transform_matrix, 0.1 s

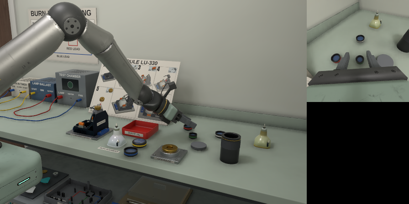R 472 601 65, 66 54 -52, 63 -78 0, 50. Base. Camera 775 -348 405, -42 87 -26, 90 44 2
matrix: 0.405 0.631 0.661 0.472 0.329 -0.775 0.539 0.601 0.853 -0.001 -0.522 0.065; gripper: 0.050
base: 0.000 0.000 0.000

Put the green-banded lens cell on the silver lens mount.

matrix: 0.406 0.631 0.662 0.476 0.328 -0.776 0.539 0.602 0.853 -0.002 -0.522 0.058
